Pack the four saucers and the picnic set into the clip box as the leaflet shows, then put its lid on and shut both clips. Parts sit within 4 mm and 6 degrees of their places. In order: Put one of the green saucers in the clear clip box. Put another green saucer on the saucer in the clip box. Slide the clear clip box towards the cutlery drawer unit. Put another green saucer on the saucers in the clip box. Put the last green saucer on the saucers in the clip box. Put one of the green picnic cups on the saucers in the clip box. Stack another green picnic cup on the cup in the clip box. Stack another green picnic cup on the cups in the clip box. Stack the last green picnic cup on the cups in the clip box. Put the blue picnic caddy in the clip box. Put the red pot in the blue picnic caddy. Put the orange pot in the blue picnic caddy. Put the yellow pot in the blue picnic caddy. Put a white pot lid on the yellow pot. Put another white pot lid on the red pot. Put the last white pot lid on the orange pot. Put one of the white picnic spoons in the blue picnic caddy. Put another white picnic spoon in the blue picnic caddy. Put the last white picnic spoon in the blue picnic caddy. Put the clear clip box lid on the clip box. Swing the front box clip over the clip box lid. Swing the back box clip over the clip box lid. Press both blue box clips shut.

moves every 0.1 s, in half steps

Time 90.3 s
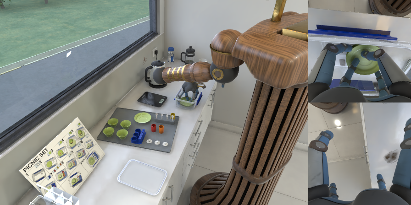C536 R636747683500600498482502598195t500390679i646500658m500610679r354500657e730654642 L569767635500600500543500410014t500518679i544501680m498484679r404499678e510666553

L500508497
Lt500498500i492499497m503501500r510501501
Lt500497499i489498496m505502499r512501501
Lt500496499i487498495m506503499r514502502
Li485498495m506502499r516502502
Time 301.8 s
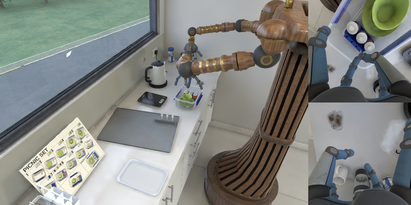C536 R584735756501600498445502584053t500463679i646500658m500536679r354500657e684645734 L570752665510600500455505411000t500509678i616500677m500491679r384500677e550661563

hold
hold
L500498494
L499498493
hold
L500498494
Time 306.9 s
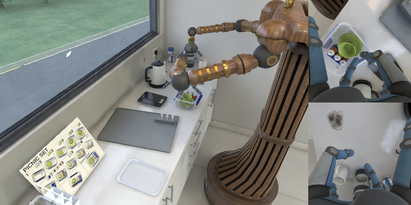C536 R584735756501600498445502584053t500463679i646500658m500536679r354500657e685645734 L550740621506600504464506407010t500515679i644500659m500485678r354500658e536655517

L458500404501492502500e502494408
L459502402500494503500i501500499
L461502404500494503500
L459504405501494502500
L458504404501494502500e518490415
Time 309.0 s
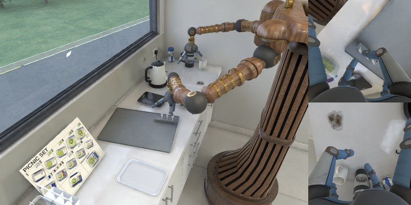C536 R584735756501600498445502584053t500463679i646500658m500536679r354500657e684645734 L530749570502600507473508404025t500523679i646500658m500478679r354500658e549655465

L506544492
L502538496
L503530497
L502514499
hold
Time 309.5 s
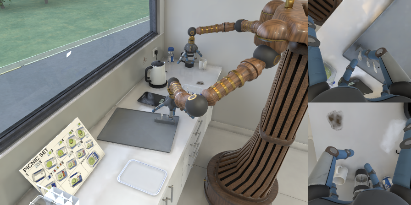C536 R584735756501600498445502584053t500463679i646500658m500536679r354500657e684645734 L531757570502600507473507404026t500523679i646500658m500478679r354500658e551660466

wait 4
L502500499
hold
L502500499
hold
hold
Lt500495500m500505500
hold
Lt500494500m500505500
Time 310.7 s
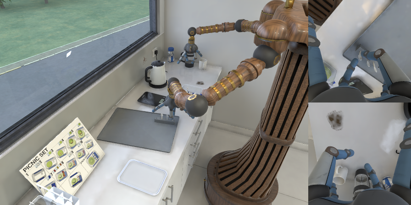C536 R584735756501600498445502584053t500463679i646500658m500536679r354500657e684645734 L531757570502600507472507404018t500518679i646500658m500481679r354500658e551660466

Lt500494500m500506500
Lt500494500m500505500
Lt500494500m500506500
Lt500494499m500506499
Lt500494499m500506499
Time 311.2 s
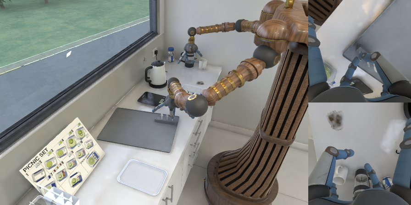C536 R584735756501600498445502584053t500463679i646500658m500536679r354500657e684645734 L531757570502600507472507404002t500510679i646500658m500488679r354500658e551660466

Lm500506500
Lt500497498i499500501m500506497r501500501
Lt500493495i495500504m500512492r507500506
Lt500490493i493500506m500516488
L502494499i492500506m500514490r508500506e494492505
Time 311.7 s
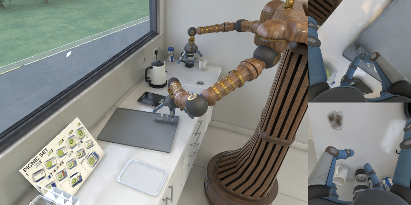C536 R584735756501600498445502584053t500463679i646500658m500536679r354500657e684645734 L531757570502600507473507404000t500508678i641500662m500490678r360500663e551660466

L502482499i492500506m500515491r508500506
L500472497t500491495i492500506r508500506
L500470497i492500505r508500505
L502472499i492500505r508500505
L502478499i492500505r508500505
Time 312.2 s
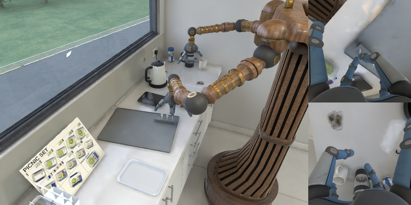C536 R584735756501600498445502584053t500463679i646500658m500536679r354500657e684645734 L531750570502600507472507404000t500508678i628500670m500490679r372500671e549656465

L500486497i492500505r508500505
L500492497i491500505r508500505
hold
hold
Li497500501r501500500
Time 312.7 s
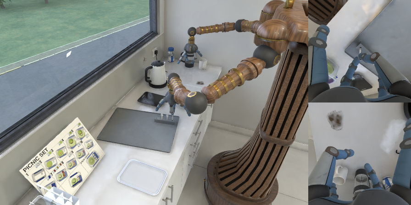C536 R584735756501600498445502584053t500463679i646500658m500536679r354500657e684645734 L531749570502600507472507404000t500508678i619500676m500490679r381500676e549655465

L503490497
L503474497i497500501
L505452503r502500500
L510430515500502500500e481464512
L519426534500504500500r503500501e473462529
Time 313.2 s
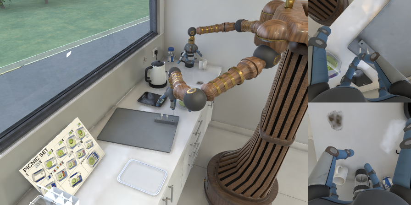C536 R584735756501600498445502584053t500463679i646500658m500536679r354500657e684645734 L532737572501600507472507404000t500508678i616500677m500490679r383500676e548650465

L529434557500504500500e467474553
L536450575500504500500e464486571
L544468584499504498500
L547482589499506498500
L548492591500506500500
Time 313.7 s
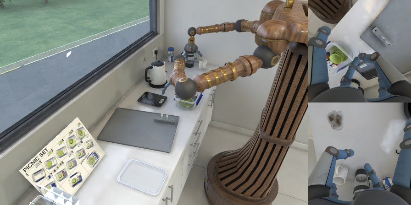C536 R584735756501600498445502584053t500463679i646500658m500536679r354500657e684645734 L543727595502600506467506406000t500508678i616500677m500490679r385500677e539647484

L547496589501506502500e478506602
L547496587501506502500e482502601
L545496588500504500500e488504604
L547498589500504500500e493508607
L547500589500506500500e499508608
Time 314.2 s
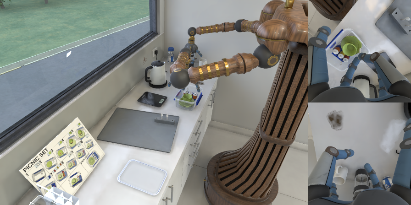C536 R584735756501600498445502584053t500463679i646500658m500536679r354500657e684645734 L555727620502600505463505407000t500508678i616500677m500490679r385500677e534648511

L547500589501506502500e503506604
L547498589501506502500e509504604
L545498588e515506602
L545500588501504502500e520504602
L545502588501506502500e525502601
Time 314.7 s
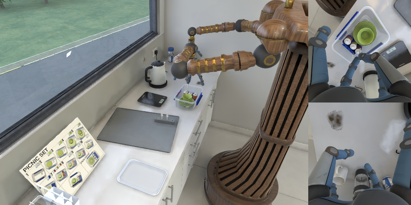C536 R584735756501600498445502584053t500463679i646500658m500536679r354500657e684645734 L567727645502600503459504409000t500508678i616500677m500490679r385500677e537649540

L544504584501506502500e528502595
L538508573e529504584
L528508556503504500500
L516506534
L508502515
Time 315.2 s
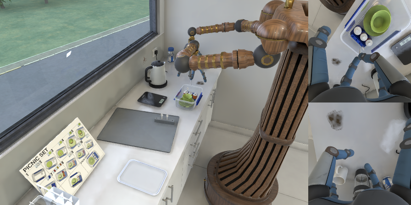C536 R584735756501600498445502584053t500463679i646500658m500536679r354500657e684645734 L575730661502600503455504411000t500508678i616500677m500490679r385500677e543649559

L504500505
hold
hold
hold
hold
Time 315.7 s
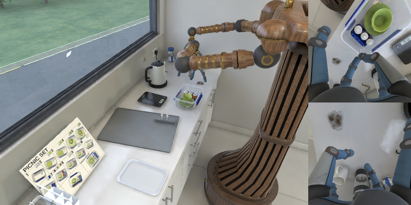C536 R584735756501600498445502584053t500463679i646500658m500536679r354500657e684645734 L575730662502600504456504411000t500508678i616500677m500490679r385500677e544650559

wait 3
L502498496
L502496496
hold
L502498496
hold
hold
L502518496498500501500t500491495m500516490
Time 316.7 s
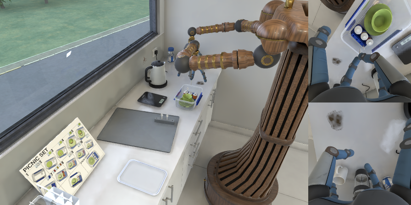C536 R584735756501600498445502584053t500463679i646500658m500536679r354500657e684645734 L575730662502600504456504411000t500508678i616500677m500490679r385500677e544650559

L502540496
L502560496e512526508
L500568494500502500500
L502554496
L502532496500500500500
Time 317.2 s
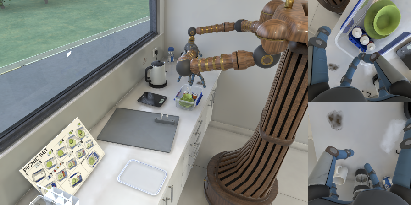C536 R584735756501600498445502584053t500463679i646500658m500536679r354500657e684645734 L575744661502600503455503411000t500508678i616500677m500490679r385500677e546656560

L500512497
L500504497
hold
hold
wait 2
L500500497502498499500
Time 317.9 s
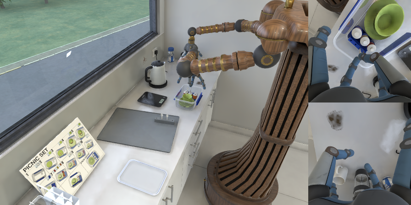C536 R584735756501600498445502584053t500463679i646500658m500536679r354500657e684645734 L575746661502600503455503411000t500508678i616500677m500490679r385500677e547658560

L502500499503498497500
L502502499
L502502496502498499500
L502504496502498499500
L500506497
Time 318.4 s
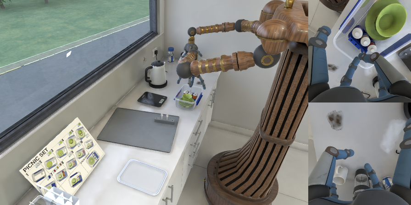C536 R584735756501600498445502584053t500463679i646500658m500536679r354500657e684645734 L575747661503600504457505410000t500508678i616500677m500490679r385500677e547659558

L502508499502500499500
L502508499
L500508497
L502508496
L502508496
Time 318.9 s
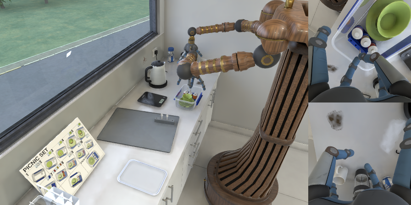C536 R584735756501600498445502584053t500463679i646500658m500536679r354500657e684645734 L575750661504600505457506410000t500508678i616500677m500490679r385500677e547661558

L502508496
L502506499
L502502499
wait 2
Lt500496497m500509495
Lt500499500m500501500
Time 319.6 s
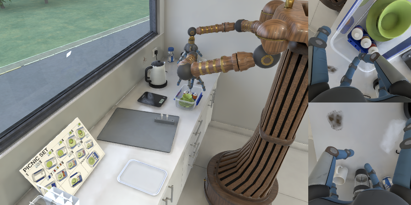C536 R584735756501600498445502584053t500463679i646500658m500536679r354500657e684645734 L575752661504600505457506410000t500509678i616500677m500490679r385500677e548662558

Lt500501500m500499500
Lt500501500m500498500
Lt500502499m500498499
Lt500503499m500498499
Lt500503500m500497500
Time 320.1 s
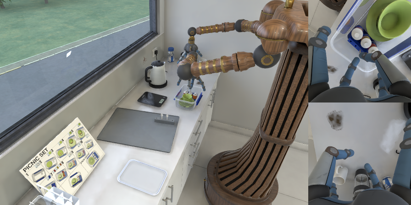C536 R584735756501600498445502584053t500463679i646500658m500536679r354500657e684645734 L575752661504600505457506410005t500512678i616500677m500487678r385500677e548662558

Lt500503500i511500494m500498500r489500494
L502490496i519500489r483500491
L502472496t500501500i520500488r483500490e494482505
L500452497i518500488r485500490e491472505
L497434497i513500491r487500491e490468504
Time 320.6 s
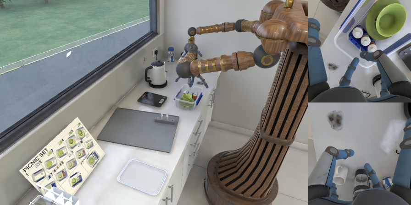C536 R584735756501600498445502584053t500463679i646500658m500536679r354500657e684645734 L575745661504600505457506410009t500514678i639500663m500485679r364500665e546658558

L487442477500498500500i509500493r490500493e483474483
L464468441r493500494e474486446
L449490415500496500500r496500497e471500419
L443498409500494500500i501500499e475502411
L443504409500494500500e479502412
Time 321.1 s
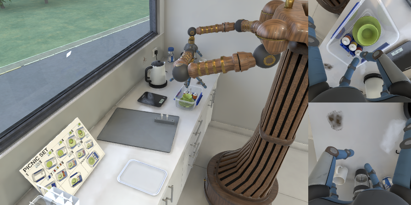C536 R584735756501600498445502584053t500463679i646500658m500536679r354500657e684645734 L564739644503600506460507409009t500514678i646500658m500485679r354500657e539655541

L445502410500496500500e483498414
L446504412499496498500e487498413
L445502410499494498500e491496414
L443502409498494501500e496498413
L443504409498496501500e500498415
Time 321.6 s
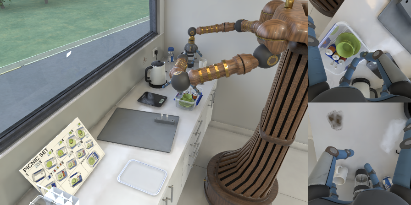C536 R584735756501600498445502584053t500463679i646500658m500536679r354500657e684645734 L548740620502600507464507407009t500514678i646500658m500485679r354500658e536654515

L445504410500496500500e502494418
L443502411500494500500e505490418
L443502411500494500500e509492423
L445502410500496500500e513494424
L446500409500496500500e515490426
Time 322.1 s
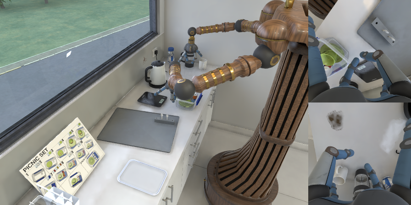C536 R584735756501600498445502584053t500463679i646500658m500536679r354500657e684645734 L533741596502600507468508406009t500514678i646500658m500485679r354500658e538652490

L446500409500494500500e517488429
L449502415500494500500
L454502423
L464502441498496501500
L477500462
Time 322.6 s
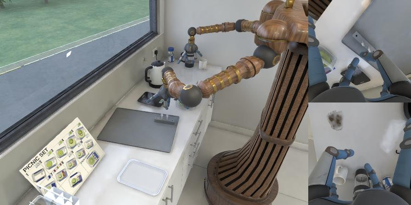C536 R584735756501600498445502584053t500463679i646500658m500536679r354500657e684645734 L520741576501600508472508404009t500514678i646500658m500485679r354500658e544650472

L490500480
L496498490
L500498497
L502498499500500500500
hold
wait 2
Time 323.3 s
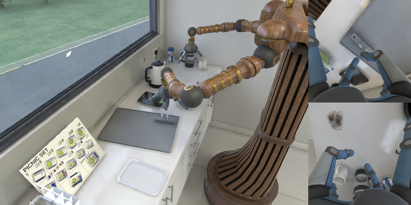C536 R584735756501600498445502584053t500463679i646500658m500536679r354500657e684645734 L519741575501600507473507404009t500514678i646500658m500485679r354500658e545650471

hold
L502500499
hold
L502500499
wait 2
L503510495500498500500t500507500m500494500
L505522490t500509500m500492500e501510504
L508532488500496500500t500507501e504516502
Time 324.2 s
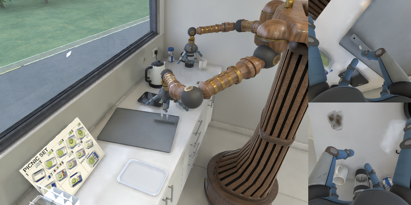C536 R584735756501600498445502584053t500463679i646500658m500536679r354500657e684645734 L520745574501600507474507404022t500521678i646500658m500480678r354500658e545651471

L507536486500496500500e506518500
L506542489e507524505
L503544492500498500500e507526508
L503540495e504522510
L500528497
